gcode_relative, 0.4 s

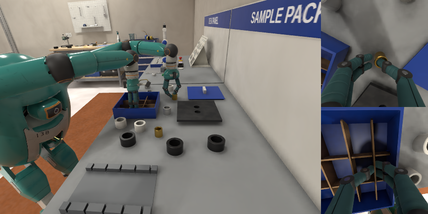R 420 244 887, 5 -12 -99, 29 -95 13, 0, tips 0 -7 145, 12 7 146, -12 7 145. L 532 464 888, 0 0 -100, 71 70 0, 10, tips 0 14 146, 12 -13 146, -12 -13 146. Base. Camera 831 -398 1247, -36 83 -43, 93 37 -5

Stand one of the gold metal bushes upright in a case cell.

T1 G91 G1 X0.7 Y-0.3 Z-1.6 A0.1 B-0.4 C0.0 S0.0
T2 G91 G1 X0.0 Y0.0 Z0.0 A0.0 B0.0 C0.0 S10.6
